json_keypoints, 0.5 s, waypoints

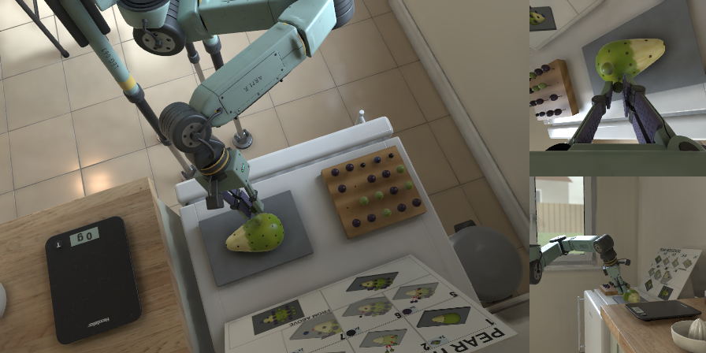R 654 -75 927, 47 11 -87, -51 -77 -38, 16. Base. Camera 861 -132 1699, -30 14 -94, 59 81 -6
{"arm": {"points": [597.4, -87.8, 1032.1, 663.5, -60.7, 934.1, 645.3, -88.3, 920.7]}, "base": [0.0, 0.0, 0.000]}

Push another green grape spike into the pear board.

{"arm": {"points": [595.5, -87.6, 1035.3, 660.9, -61.8, 936.8, 644.8, -86.2, 924.8]}, "base": [0.0, 0.2, 0.000]}
